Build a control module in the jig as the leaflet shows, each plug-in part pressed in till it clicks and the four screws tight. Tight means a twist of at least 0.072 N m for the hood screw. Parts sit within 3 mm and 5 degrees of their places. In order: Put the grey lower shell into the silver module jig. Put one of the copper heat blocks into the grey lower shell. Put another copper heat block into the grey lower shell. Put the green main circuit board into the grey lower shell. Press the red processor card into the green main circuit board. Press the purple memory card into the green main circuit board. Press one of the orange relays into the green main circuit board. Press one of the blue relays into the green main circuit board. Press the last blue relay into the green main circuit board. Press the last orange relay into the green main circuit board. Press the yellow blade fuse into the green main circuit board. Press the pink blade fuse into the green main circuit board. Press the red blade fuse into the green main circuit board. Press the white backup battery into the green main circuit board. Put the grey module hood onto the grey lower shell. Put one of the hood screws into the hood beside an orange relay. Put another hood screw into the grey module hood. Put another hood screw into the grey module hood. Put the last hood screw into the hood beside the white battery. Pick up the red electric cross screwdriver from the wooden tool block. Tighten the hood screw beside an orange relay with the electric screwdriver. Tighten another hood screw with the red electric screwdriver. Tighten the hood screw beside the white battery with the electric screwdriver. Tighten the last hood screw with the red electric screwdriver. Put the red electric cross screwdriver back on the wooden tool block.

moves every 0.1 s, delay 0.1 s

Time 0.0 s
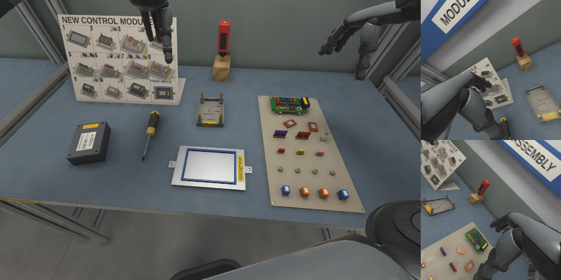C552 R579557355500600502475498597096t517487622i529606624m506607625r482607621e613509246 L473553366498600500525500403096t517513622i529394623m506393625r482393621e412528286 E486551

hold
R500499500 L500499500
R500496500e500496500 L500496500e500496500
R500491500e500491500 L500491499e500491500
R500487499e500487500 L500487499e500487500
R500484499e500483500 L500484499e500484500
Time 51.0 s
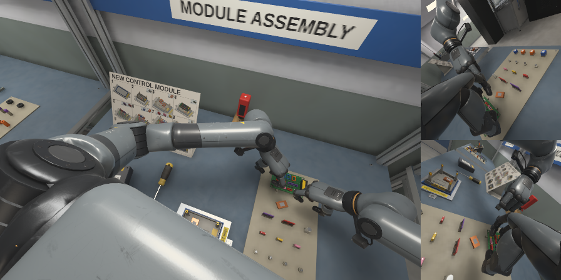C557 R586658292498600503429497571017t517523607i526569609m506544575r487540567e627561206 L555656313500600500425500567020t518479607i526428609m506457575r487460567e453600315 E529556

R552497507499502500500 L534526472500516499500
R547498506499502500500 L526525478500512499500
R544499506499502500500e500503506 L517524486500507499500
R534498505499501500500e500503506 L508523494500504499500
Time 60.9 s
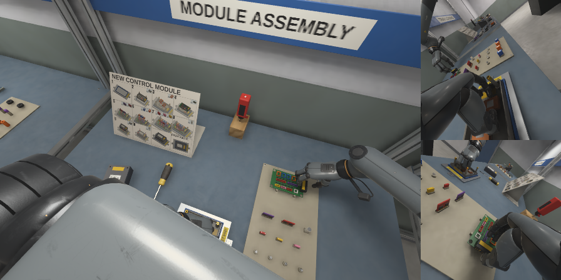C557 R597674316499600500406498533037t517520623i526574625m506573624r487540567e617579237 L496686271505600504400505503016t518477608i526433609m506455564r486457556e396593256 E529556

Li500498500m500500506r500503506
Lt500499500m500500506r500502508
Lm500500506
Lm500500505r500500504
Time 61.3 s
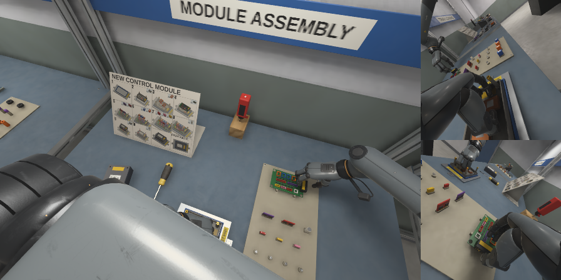C557 R597674316499600500406498533037t517520623i526574625m506573624r487540567e617579237 L496686271505600504400505503017t518477608i526431609m506456570r487460563e396593256 E529556

hold
Lm500500502r500500502
hold
R500501500
R500505501
R499510501
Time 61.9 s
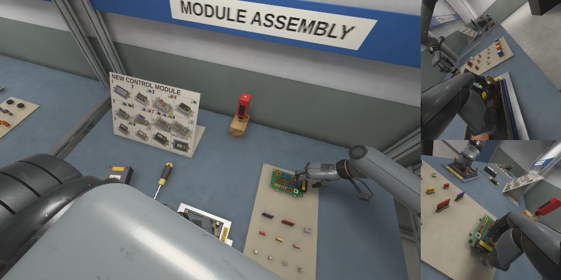C557 R597674316499600500406498533037t517520623i526574625m506573624r487540567e617579237 L496686271505600504400505503016t518476608i526431609m506456575r487460567e396593256 E529556

R499511500
R499510500
R501506500
hold
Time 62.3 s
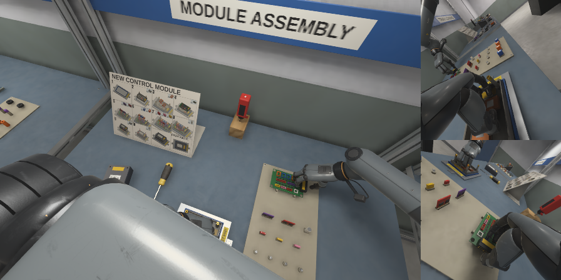C557 R596678317498600500406498533037t517520623i526574625m506573624r487540567e614582239 L496686271505600504400505503016t518476608i526431609m506456575r487460567e396593256 E529556

R500500499
Rt500503500i500497500m500498500
Rt500505500i500495500m500495500
hold
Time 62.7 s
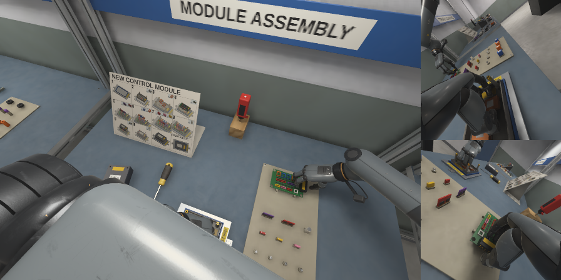C557 R596679317499600500406498533036t517520623i526573625m506573624r487540567e614582239 L496686271505600504400505503016t518476608i526431609m506456575r487460567e396593256 E529556

Rt500504500i500495500m500495500
Rt500504500i500495500m500495500
Ri500495500m500495500
R500500500t500504500i500495500m500495500
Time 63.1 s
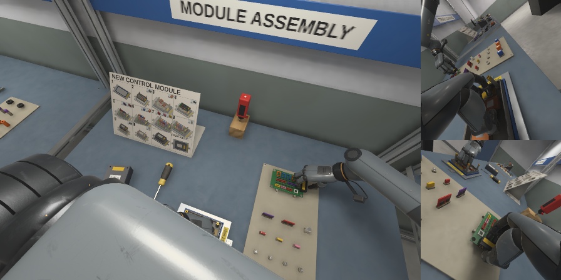C557 R596679316499600500406498533024t517526624i525567625m506567624r487540567e614582239 L496686271505600504400505503016t518476608i526431609m506456575r487460567e396593256 E529556

Rt500504500i500495500m500495500
Rt500499500i500497500m500499500
Rt500507498i500497499m500497499r500500499
Rt501515496i500494498m500495497r500500497
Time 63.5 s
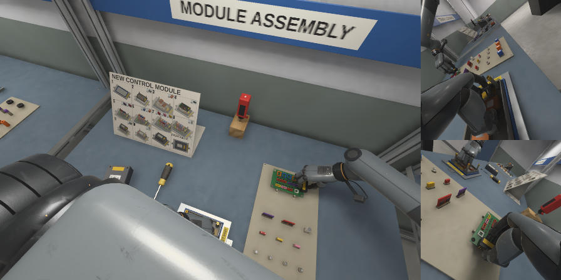C557 R596679317499600500406498533019t517528624i525563625m506563625r487540567e614582239 L496686271505600504400505503016t518476608i526431609m506456575r487460567e396593256 E529556

Rt502521494i499492497m500492496
Rt502519494r500500497
Rt502519494i499490497m500490497r500500497
Rr500500497
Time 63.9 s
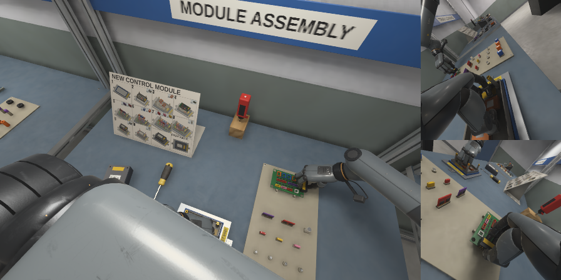C557 R596679316499600500406498533016t517530623i525562625m506563624r487540564e614582239 L496686271505600504400505503016t518476608i526431609m506456575r487460567e396593256 E529556

R500498500m500490496r500500497 L500498500
R500489500r500500497 L500489499
R499477499e511484493 L500479498
R494466498r500501497e515477490 L500468499
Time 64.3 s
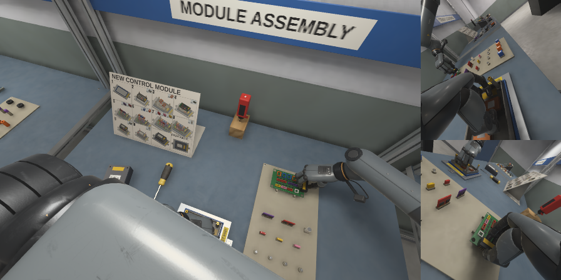C557 R596678316498600500406498533016t517530623i525562625m506562625r487540561e615581238 L496685271505600504400505503016t518476608i526431609m506456575r487460567e395592256 E529556

R487461495 L500460500
R472472486500499500500 L500459503
R459485479t503519494r500501499 L502462510500499500500
R452494477 L507469525499497501500
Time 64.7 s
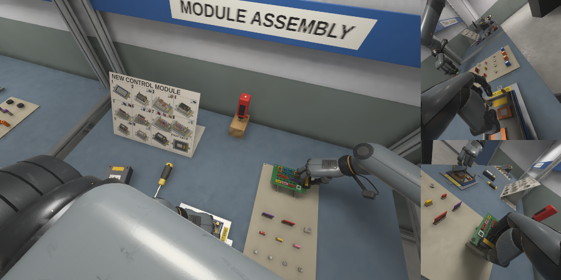C557 R590663314499600501405499533016t517530623i525562625m506562625r487541558e621572232 L496667271505600504400505503016t518476608i526431609m506456575r487460567e391584257 E529556

R451497477e504494490 L510476540499496501500e501495544
R451498476e503495493 L511481547500495500500e504486563
R451497476e502498494 L511484549500495501500e507483560
R451497475 L510484548499495501500e509486545
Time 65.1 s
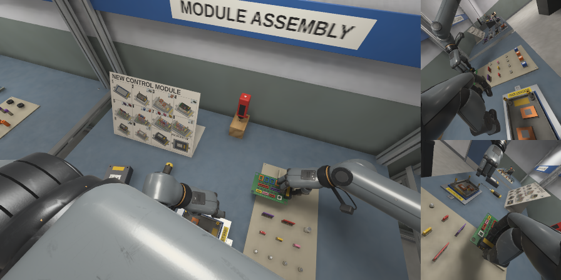C557 R569661303499600501405499533016t517530623i525562625m506562624r487542557e624569228 L500656286504600504400504497016t518476608i526431609m506456575r487460567e390580275 E529556

R451497474 L509483547500495500500
R451496473 L507481546500495500500
R451495473 L505480546500495501500
R452496475 L501478545500494501500
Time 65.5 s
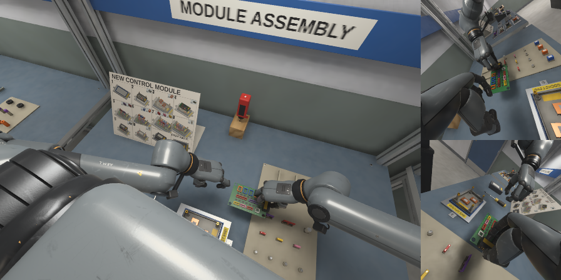C557 R547660291499600501405499532016t517530623i525562625m506562624r487542557e623573225 L504649307503600503401503490016t518476608i526431609m506456575r487460567e394573291 E529556

R451495476 L497476545500494500500
R450495475 L492474544500495500500
R451495474 L487473541500495501500
R452497474 L483471539500495501500
